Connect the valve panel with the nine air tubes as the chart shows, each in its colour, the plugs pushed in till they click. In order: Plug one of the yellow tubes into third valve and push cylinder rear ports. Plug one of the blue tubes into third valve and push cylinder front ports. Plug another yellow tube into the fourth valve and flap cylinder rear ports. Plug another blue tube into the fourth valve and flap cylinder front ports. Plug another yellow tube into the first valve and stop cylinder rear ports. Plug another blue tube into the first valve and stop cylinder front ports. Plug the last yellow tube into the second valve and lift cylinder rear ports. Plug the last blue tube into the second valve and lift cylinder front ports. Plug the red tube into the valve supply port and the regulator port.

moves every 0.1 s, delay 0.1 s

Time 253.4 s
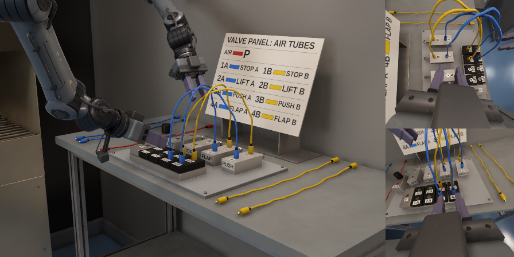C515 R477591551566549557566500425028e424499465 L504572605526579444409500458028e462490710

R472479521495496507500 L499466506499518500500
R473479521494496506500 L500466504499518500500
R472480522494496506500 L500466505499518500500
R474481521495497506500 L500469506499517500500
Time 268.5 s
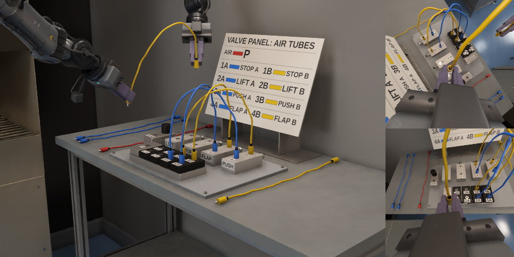C515 R455569581552563558574500433013e408496472 L501551624499584445400500501013e473467726

R506518500505504495500 L496525509498481500500
R505519501506503495500 L497529509498481499500
R505520500506503494500 L500536505498481499500
R506521500506504493500 L502542501498481499500
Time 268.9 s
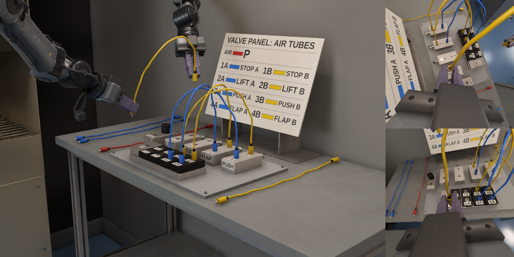C515 R457577581560553560571500429013e408500476 L500563628515582445404500473013e465469728

R508521502506504494500 L504548498499481499500
R511521505505504494500 L506550495499481499500
R517519511504503495500 L512549488499483499500
R520517517504502496500 L515545483499486499500e501540470
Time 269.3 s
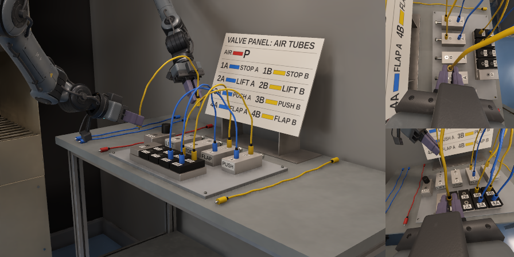C515 R461587583568542560566500425013e406506484 L502584627530581450415499448013e461482723

R521513515503502496500 L515535482499489499500e503532472
R515508512502501498500 L512524486500492499500
R507504507 L505513492
hold
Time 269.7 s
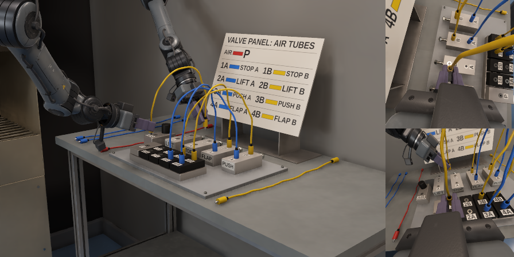C515 R469591589571536561565500424013e409512494 L508597620539580454424500436013e461496712

L501500500
hold
hold
hold
hold
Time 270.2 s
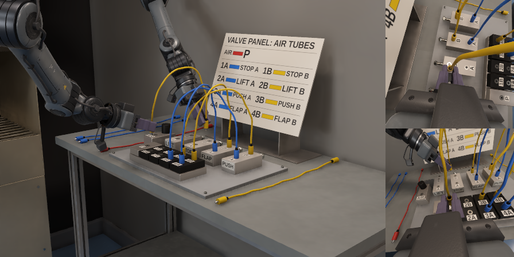C515 R469592589571536560565500424013e409513495 L508598620539580454424500436013e461497710

L501499499
hold
hold
hold
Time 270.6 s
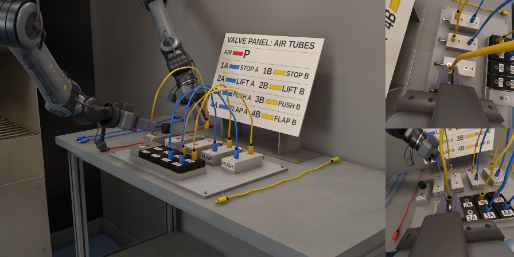C515 R469592589571536560565500424013e409513495 L509597619539580454423500436013e462497710

R507507505 L502505497
R513514510500501499500 L505509494
R515515512 L507509493
R512515510 L505509494
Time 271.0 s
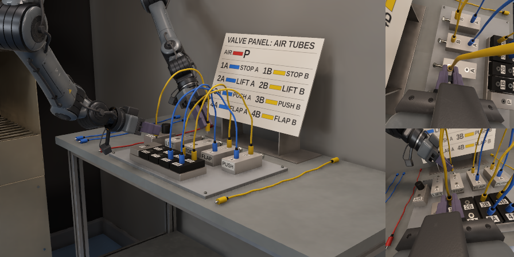C515 R473595592572535560564500423013e410515499 L510600618539580454423500436013e462498709

R509513507 L503508495
R505511504 L502507498
R502509502 L501506499
R501507500 L500506500
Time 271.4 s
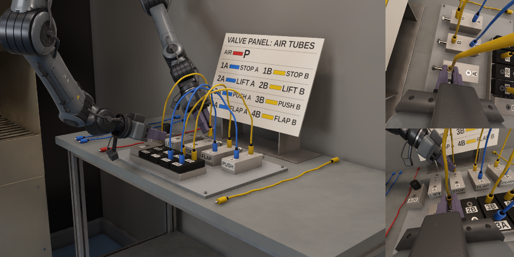C515 R476601595572536560564500423013e413518505 L511603616539580454423500436013e463501705

R500507500 L499506500
R499508500499500501500 L499507501
L499505501
R499503499
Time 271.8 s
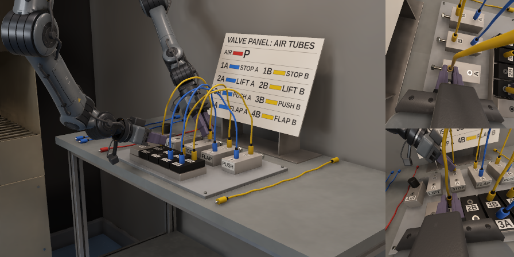C515 R476604595572536560564500423013e413518508 L511606616539580454423500436013e463502704

hold
hold
R498505498 L499504501
R498508497498500501500 L498507502502500501500
R497510497 L497509502
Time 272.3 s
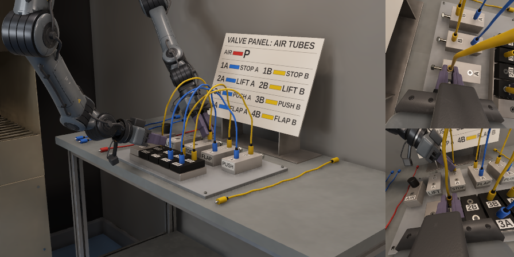C515 R476604595572535560564500423013e413518508 L511606616539580453423500436013e462502704

R497511496498500502500 L497510503
hold
hold
R499504498498500501500 L499503502
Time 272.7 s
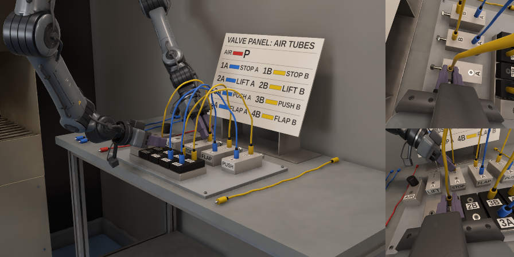C515 R476605595572535560564500423013e413519510 L511608616539580454423500436013e462503703

R500501499499500501500 L500501501501499500500
L500500500500499500500
hold
hold
R500501499500500500515 L501500500500500500515
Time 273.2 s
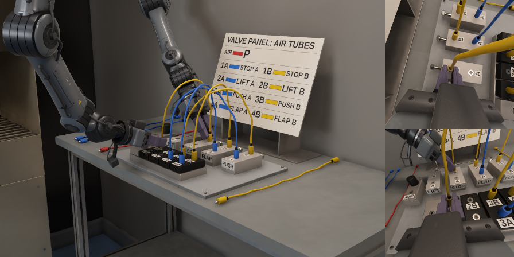C515 R476605595571536560564500423013e413519509 L511608616539580454424500435013e462503703

hold
hold
hold
hold
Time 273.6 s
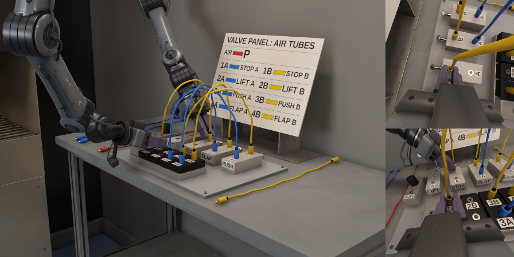C515 R476606594571536560564500423026e413519509 L511608616539580454424500435018e462503703

hold
R496498497 L497495503
R489494492e497496488 L492486509
R481490485 L485478515501501501500
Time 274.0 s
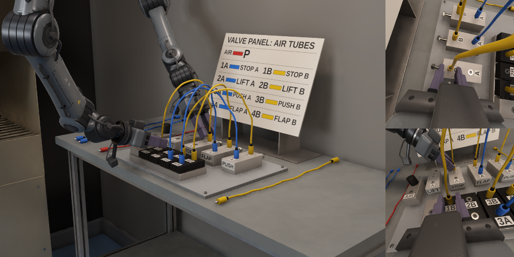C515 R475605593571536560564500423028e413519509 L511606617539580454424500435028e462502703

R474485479499500500500 L478472517502504502500
R469481475497500503500 L474470514503507502500
R469479473494500508500 L470473510504510503500e501475522
R476479473491499510500 L468478509505512504500
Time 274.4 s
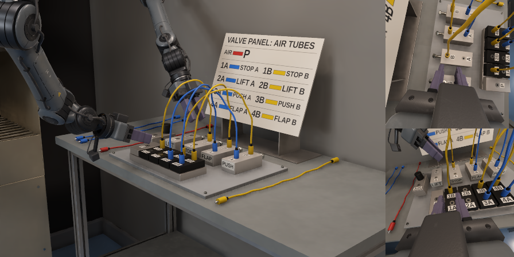C515 R463598584570541559564500423028e408513496 L500594624534582455419500441028e459493715

R485480476490496511500 L466481512506514504500
R495482480491493511500 L463484515506515504500
R503483481491492510500 L464487517506515503500
R506483482490491509500 L463488518506516502500
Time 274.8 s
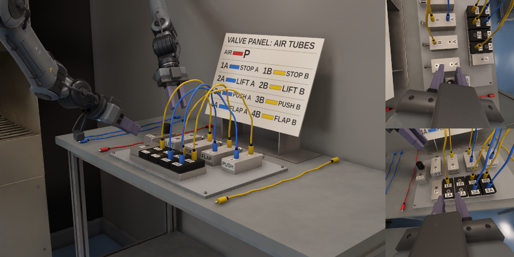C515 R457589574557560556570500428028e408502478 L485585629519588456409500459028e459483723

R506484483490490509500 L462488519506516502500
R505486484491491508500 L467490517505514502500
R504489488493494506500 L475492512504510501500
R502494493495496504500 L483495507503507501500
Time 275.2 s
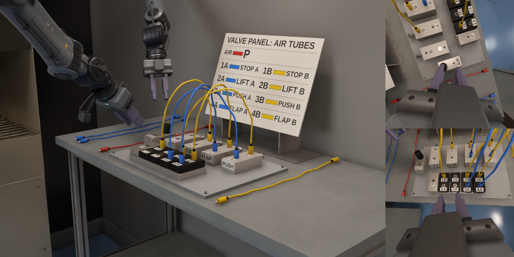C515 R460583566542574552579500438028e415492467 L470581637508592461402500480028e457474728

R501498497 L492498504
hold
hold
hold
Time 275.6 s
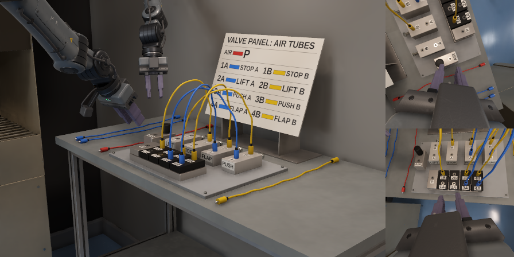C515 R460582565538577551580500440028e416490465 L467580638506592462401500484028e456472729

B498502500
B492508499
B484518497
B475528496
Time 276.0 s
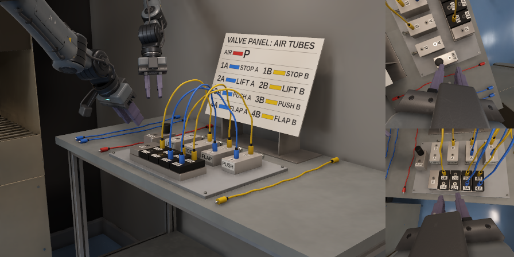C515 R458582567539577551580499440028e415490466 L465580640506592462401500485028e455472731

B468535495
B463540495
B459544494
B458546494
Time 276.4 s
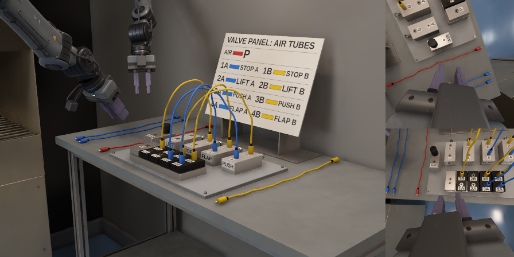C515 R445582584539577550579500439028e402490482 L453580657505592462401500486028e445472746

B459546494
B461544494
B465539495
B470532496
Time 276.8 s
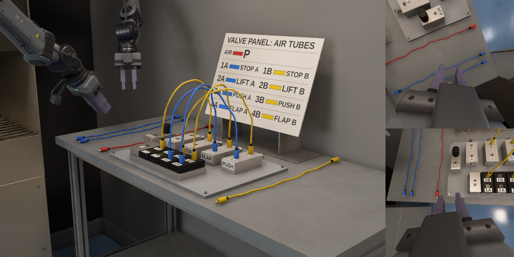C515 R429582606540577550578500437028e384490505 L439580679505592462401500488028e432472767

B478524497
B486515498
hold
hold
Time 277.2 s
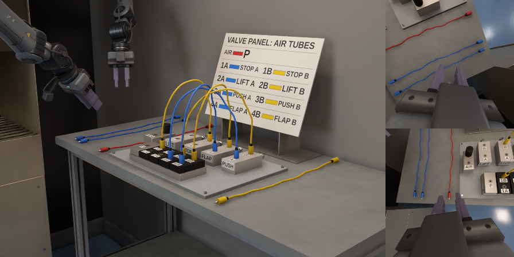C515 R422582616541577549577500436028e374490517 L432580689504592462401500489028e425472780

hold
hold
hold
hold
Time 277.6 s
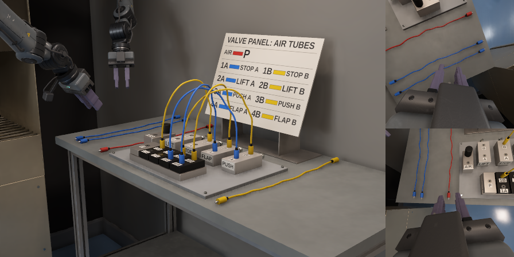C515 R422582615541577549577500437028e374490517 L432580688504592462401500489028e425472779

R498502504498500501500 L505503503503504500500
R496504509496501503500 L511507506506509500500
R495507514495502505500 L517510508508513500500
R493508517494502506500 L518512510509515500500
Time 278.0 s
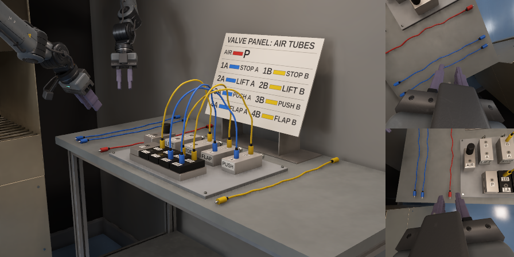C515 R421583618539580546577499436028e374492519 L435582690501594467400501498028e427474778

R492509518493502506500 L519512511510516500500
R492509517493502506500 L519512511511516499500
R493509517493502506500 L519513511510516498500
R492509517493501506500 L518513511510516498500
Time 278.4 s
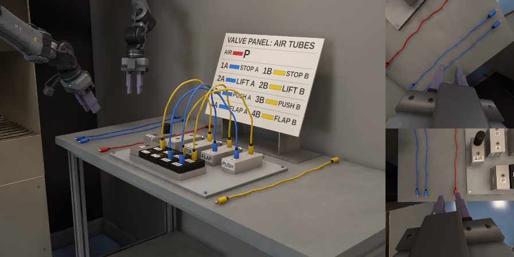C515 R418587625533587536575500433028e373500527 L444587695496598482402500522028e434479773

R492509518493502506500 L518513512510516497500
R493509516493502506500 L519513511510516496500
R492508517494502507500 L518513512510516495500
R493509517494502507500 L518513511510516494500
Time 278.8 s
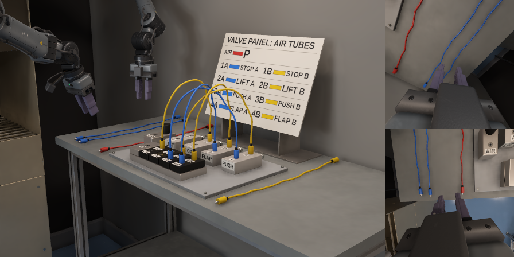C515 R414591633525593526573500432028e373508538 L452593700499600497411500545028e440483767

R493510517493502507500 L518513512510515494500
R493510517492502507500 L519512513510514493500
R493510517492502507500 L519511514511513491500
R493511517492502508500 L520511514512511489500
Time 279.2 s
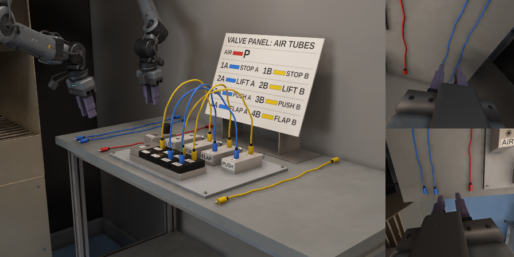C515 R411595640516598515571500429028e375515549 L460598705510599512423500564028e443487763

R494511515491502509500 L519510514513508488500
R494511514491501510500 L519508514513505487500e510504489
R496511513491501511500 L519507514513504486500
R496512512490502511500 L519507514513503486500
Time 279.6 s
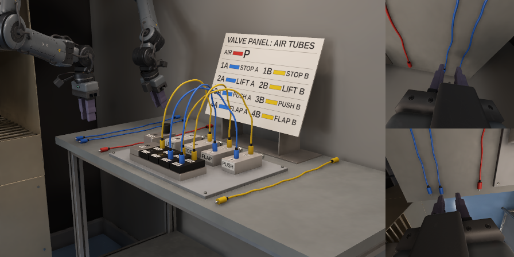C515 R408600647502600502569500428028e376520564 L468603712530591528431500573028e446489758

R496512512490502511500 L517507514513502486500
R496512511490501511500 L518507514513502485500
R496512510490501511500 L518507514512502485500
R497511510490501510500 L518506513512502486500
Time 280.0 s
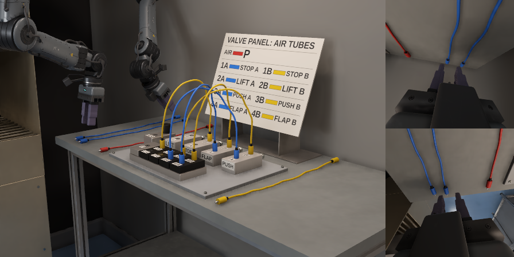C515 R406606652485598487567500426028e377522581 L476606718549575544434500575028e452492750

R498508509492501509500 L515504511510501488500
R498506506495501506500 L510503507507501492500
R498503503497501503500 L505502504503500496500
L501501501501500499500
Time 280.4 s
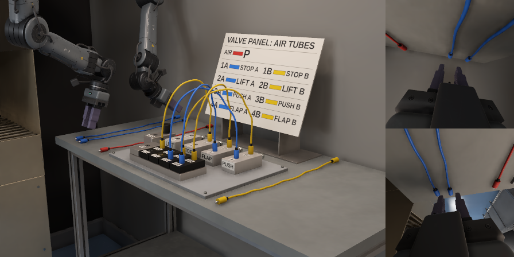C515 R405609655474594477566500425028e381522595 L482608722560561552435500576028e456496740

hold
hold
hold
hold
R497510497 L507510506
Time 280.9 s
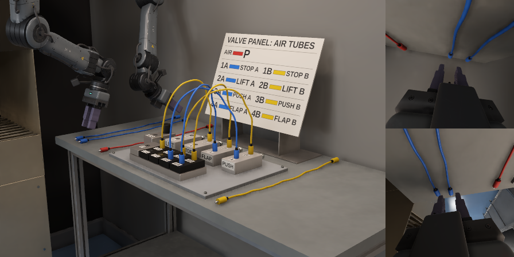C515 R405609655473593476566500425028e381521596 L482608722561560552435500576028e456497739

R494519493 L513519512
R493522493500499500500 L514521512
R494521495 L512520509
R496516497 L509516507
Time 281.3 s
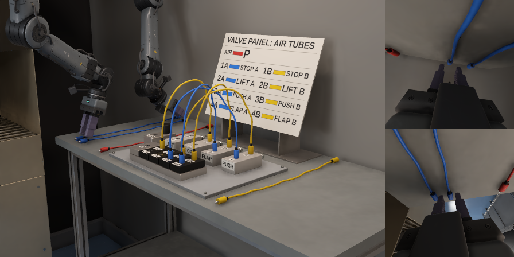C515 R403617653473593476567500425028e381521597 L487615727561560552435500576028e455499736

R498511498 L505511504
R499506499 L502505502
hold
hold
R500501499500500500472 L500501501500500500472
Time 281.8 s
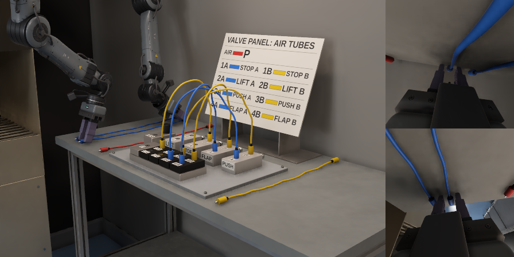C515 R402621652474593476567500425028e381521598 L489619728561560552435500576028e454502732

hold
hold
hold
R499501499
L501501500
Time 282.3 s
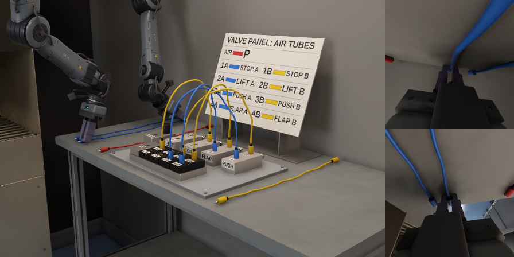C515 R402621652474593476567500425014e381521598 L489619728561560552435500576014e454502732

R499501499
hold
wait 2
R499493498503500497500 L498493499497500503500
R498484497506500493500 L495485497494500507500
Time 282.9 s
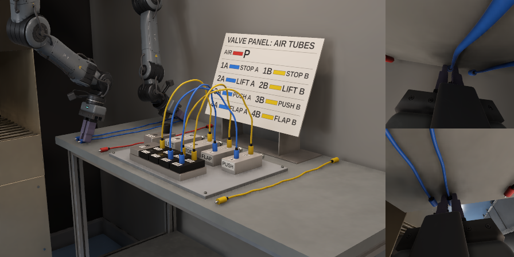C515 R402621652474594477566500425013e381521598 L489619728560561551435500576013e454502732

R498477496509500490500 L492478493491499511500
R498474494511500488500 L489474489489497512500
R498474491511499488500 L487475485488495512500
R498477488510498488500 L484478482489493512500
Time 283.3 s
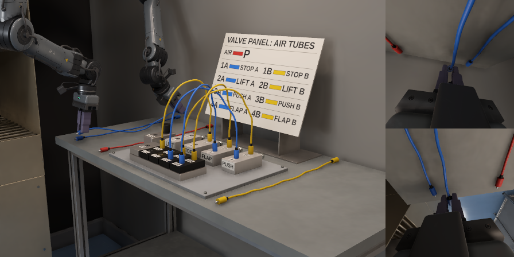C515 R401610650489599491567500425013e375522582 L485609725548576543433500574013e456492746

R499480487510499489500 L483480480489492512500
R500481486510499489500 L482482480489492511500
R501482486510498489500 L481483481489491510500e487501510
R501484485510498490500 L481484480488490510500
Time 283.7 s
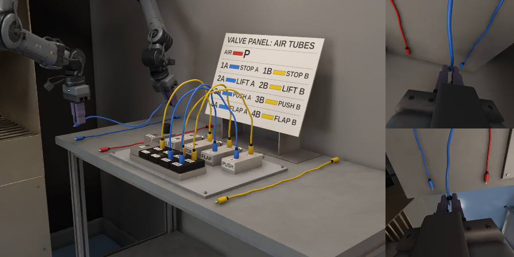C515 R401601644506600506568500427013e374519562 L477600716529590533425500566013e448489757

R502485486510498490500 L482485480488490510500
R502485487509498490500 L480486480488490509500
R505486488508499491500 L480487480488490508500
R508488489508499492500 L481488480487491508500
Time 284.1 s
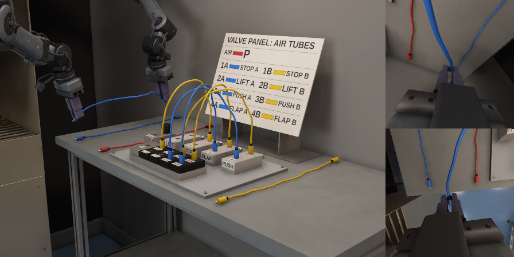C515 R402594638520596520570500429013e376514546 L469593707513597519415501553013e444489760

R510490490508499492500 L481489480486491508500
R512490490508499492500 L481489481486491507500
R513490491508498493500 L481490481486490507500
R514491492507498493500 L481491481486490506500
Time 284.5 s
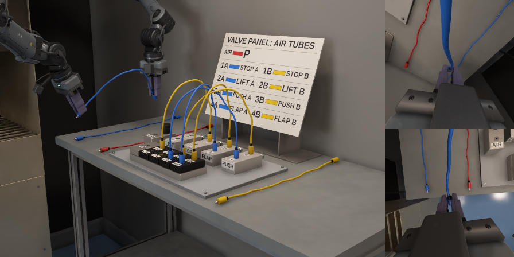C515 R407590634531590532571500430013e376508537 L460588698500600500409500541013e441487764

R514492492507499493500 L481491481486491505500
R513492492507499493500 L480491481485491505500
R514492492507499493500e507489485 L480491481485491505500
R515492492507499493500 L480491482485491504500
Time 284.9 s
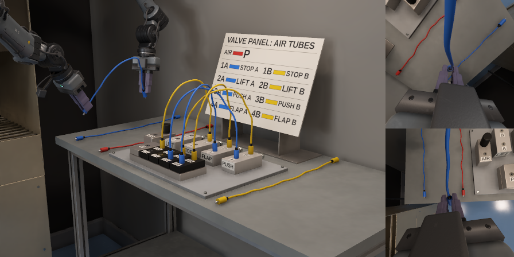C515 R413586630539582541573500432013e377503529 L452584690494597478404500527013e436483769

R515492492508499493500 L481491482485490503500
R513492492507499494500 L481492482485490502500
R511493493506499495500 L484493485488493501500
R508495495504499496500 L488495490491495501500
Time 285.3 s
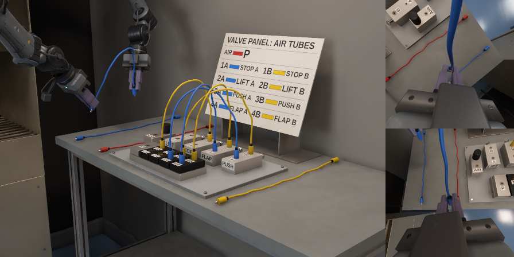C515 R419582626546573550574500433013e380498524 L443581682494590456401500513013e429480774

R504498497502499498500 L495498496495497501500
L498499499
hold
R500500500
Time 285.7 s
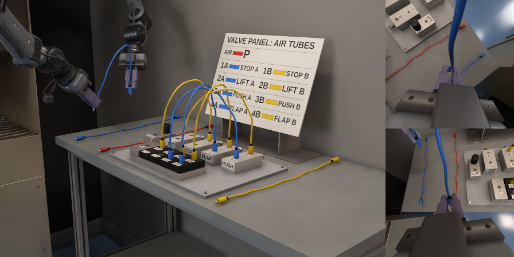C515 R420581626547570553575500434013e380497522 L441580680495587450400500510013e426479776

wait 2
B501499500
B505494502
B514485506
B523474509
